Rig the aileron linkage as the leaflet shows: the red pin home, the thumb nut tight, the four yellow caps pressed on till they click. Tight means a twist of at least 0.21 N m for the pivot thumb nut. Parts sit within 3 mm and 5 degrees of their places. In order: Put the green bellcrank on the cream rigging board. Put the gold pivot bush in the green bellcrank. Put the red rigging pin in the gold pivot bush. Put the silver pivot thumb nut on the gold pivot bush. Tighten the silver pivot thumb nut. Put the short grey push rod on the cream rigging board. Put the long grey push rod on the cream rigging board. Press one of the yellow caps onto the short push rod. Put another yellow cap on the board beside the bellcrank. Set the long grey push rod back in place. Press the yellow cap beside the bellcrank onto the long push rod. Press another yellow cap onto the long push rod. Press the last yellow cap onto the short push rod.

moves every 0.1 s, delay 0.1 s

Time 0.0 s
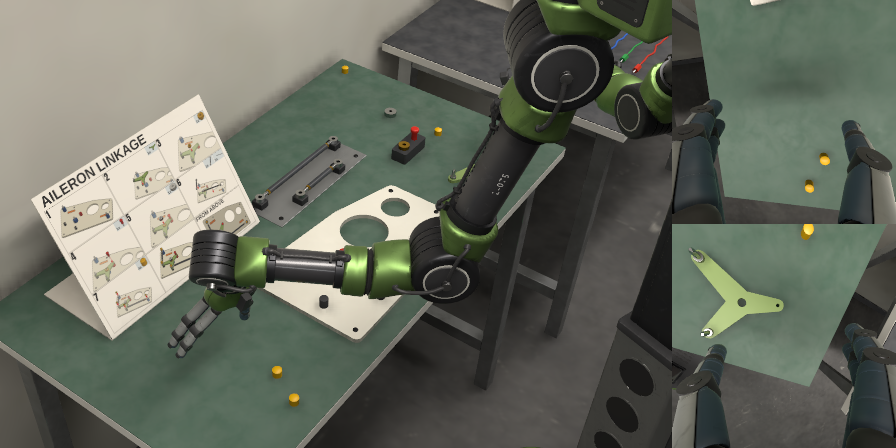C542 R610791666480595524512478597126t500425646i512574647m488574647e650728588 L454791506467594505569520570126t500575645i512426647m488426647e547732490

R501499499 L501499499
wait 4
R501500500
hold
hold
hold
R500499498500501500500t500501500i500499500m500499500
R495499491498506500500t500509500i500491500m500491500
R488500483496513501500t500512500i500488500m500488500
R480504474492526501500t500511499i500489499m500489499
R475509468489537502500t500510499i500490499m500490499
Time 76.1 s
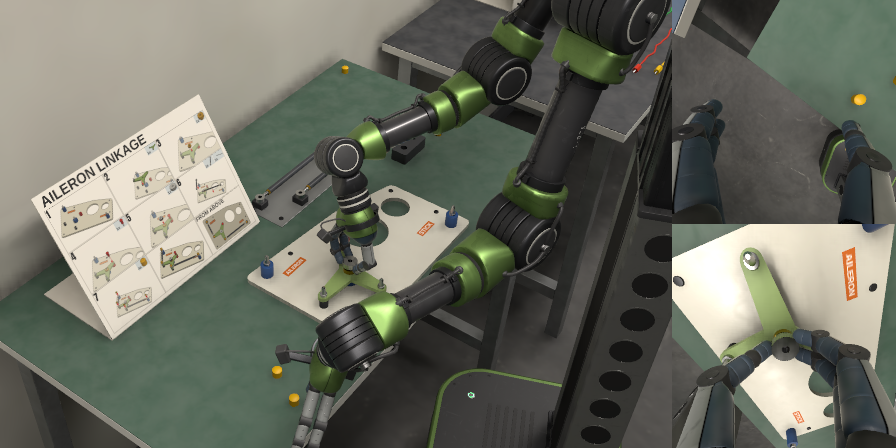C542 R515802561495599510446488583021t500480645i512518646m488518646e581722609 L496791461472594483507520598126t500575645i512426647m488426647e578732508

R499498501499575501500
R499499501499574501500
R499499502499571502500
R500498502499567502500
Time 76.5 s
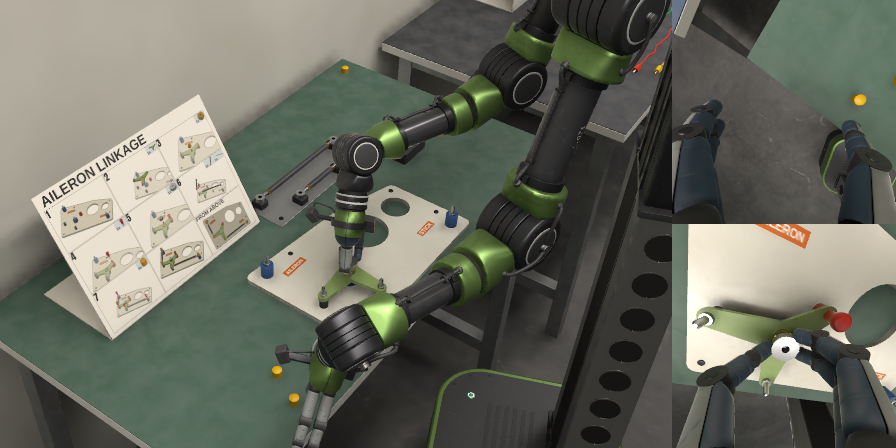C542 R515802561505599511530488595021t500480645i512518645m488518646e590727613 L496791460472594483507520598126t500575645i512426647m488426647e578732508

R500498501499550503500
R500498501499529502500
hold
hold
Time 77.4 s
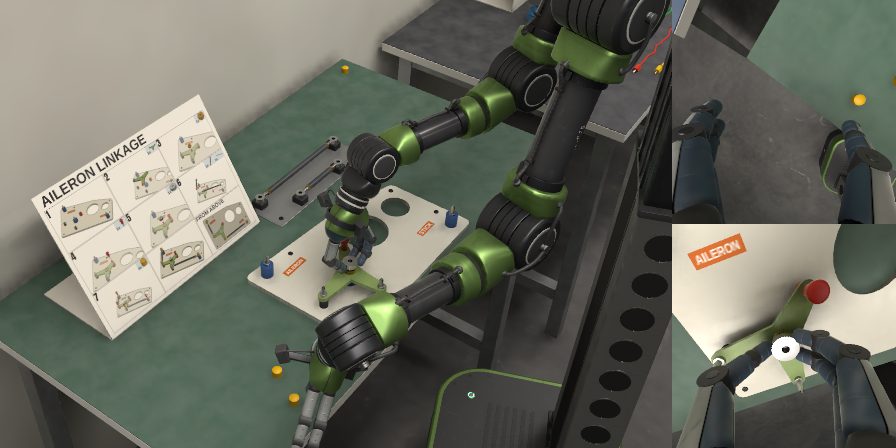C542 R514802561508599507574490567021t500480645i512518646m488518646e596729614 L496791461472594482507520598126t500575645i512426647m488426647e578732508

R502499501500469500500t500498500i500502500m500502500
R502499501500454500500t500497500i500503500m500503500
R502499500500441500500t500497500i500503500m500503500
R502499500500433500500
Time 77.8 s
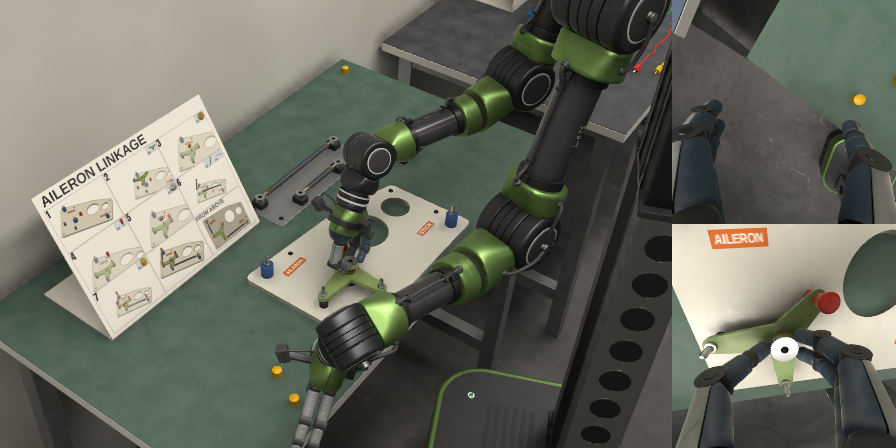C542 R515802561504599510542489590028t500476645i512521646m488521646e593728614 L496791461472594482507520598126t500575645i512426647m488426647e578732508

R502499500499428500500
R502499499499426499500m500501500
R502499500499426499500i500501500m500501500
R502498500500426499500i500502500m500502500
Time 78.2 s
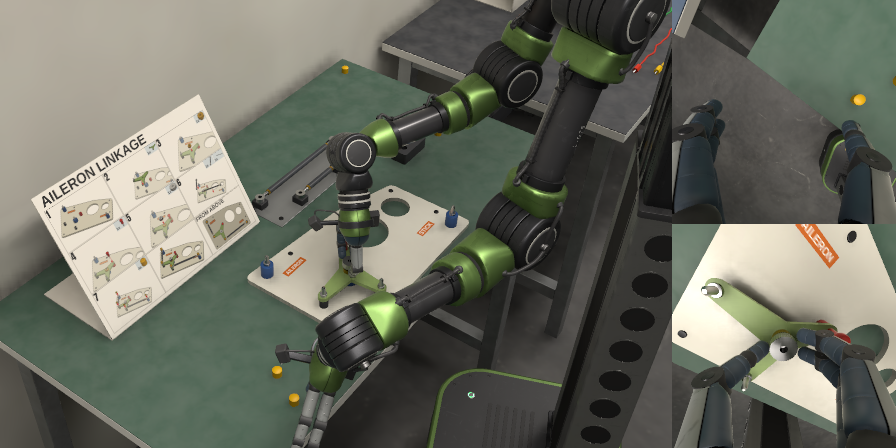C542 R515802561496599511471489595030t500475645i512522646m488523646e587725612 L496791461472594482507520598126t500575645i512426647m488426647e578732508

R502498501500426499500t500499500
R502498501500426499500
R503499502500426499500i500501500
R502499502501426499500
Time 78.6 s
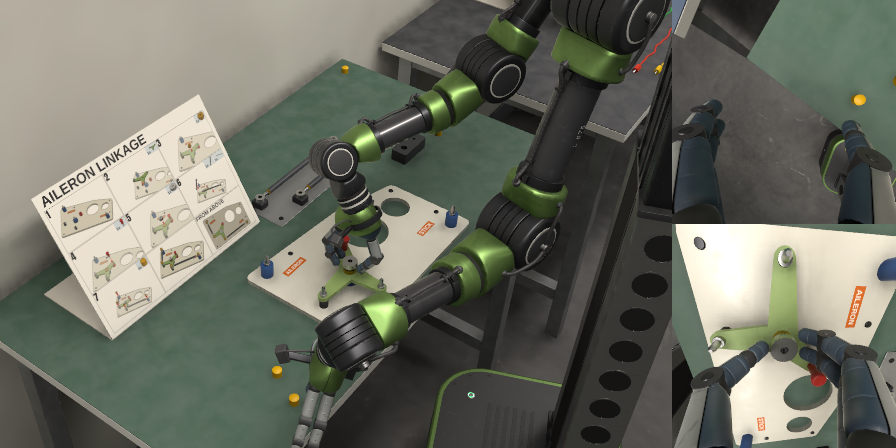C542 R515802561489599504408489538033t500474645i512524646m488524646e577719606 L496791461472594482507520598126t500575645i512426647m488426647e578732508

R502499502501426499500i500501501
R501498503501426500500
R502498502501426500500
R501498502501426500500
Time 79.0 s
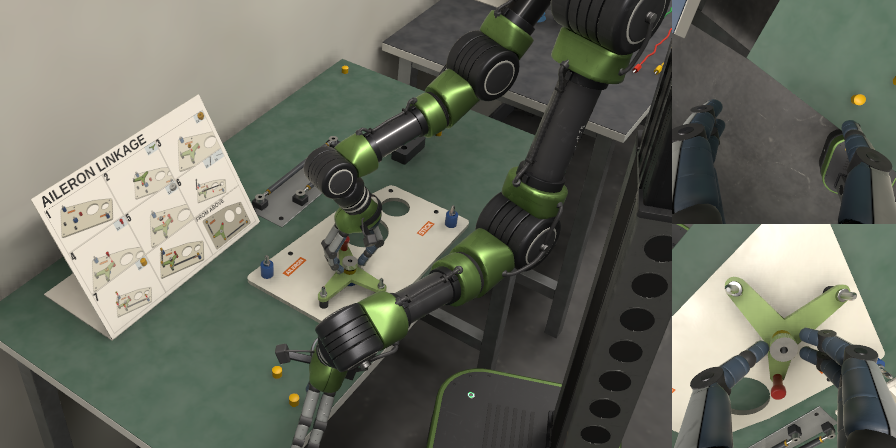C542 R515802561490599494412489454034t500474645i512525647m488525646e573714600 L496791461472594482507520598126t500575645i512426647m488426647e578732508

R501499502501426500500
R500499502501426501500
R501500502501426501500
R500499501500426501500
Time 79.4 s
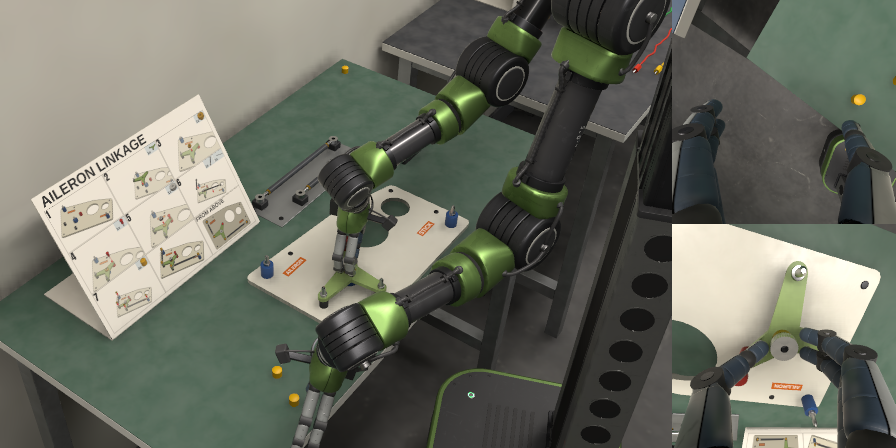C542 R515802562499599489490489401034t500474645i512525647m488525646e581719600 L496791461472594482507520598126t500575645i512426647m488426647e578732508

R500499501500426501500
R500499501500426501500
R500500501500426501500
R500500500500426501500
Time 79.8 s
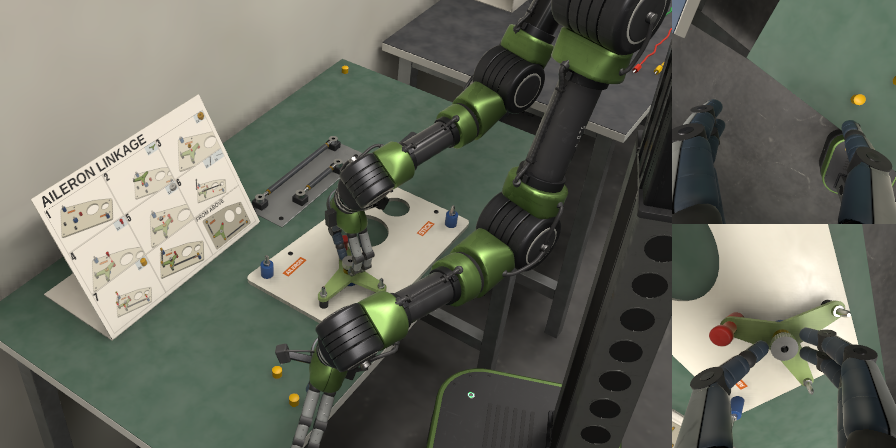C542 R515802562509599492569488429034t500474645i512525647m488525646e590725606 L496791461472594482507520598126t500575645i512426647m488426647e578732508

R500499500499427501500
R500499499499429502500
R500499499498432502500
R500499499498448502500
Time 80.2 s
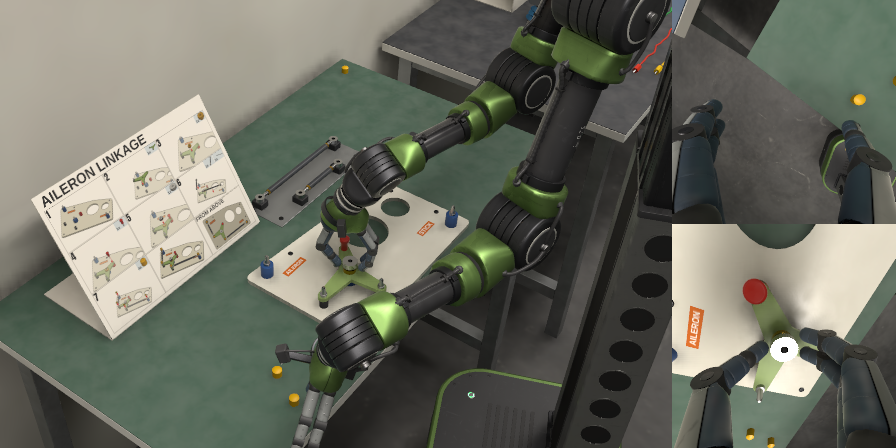C542 R515802561512599502599488506034t500474645i512525647m488525646e595729612 L496791461472594482507520598126t500575645i512426647m488426647e578732508

R500499500499470501500
R500499500499488501500
hold
hold
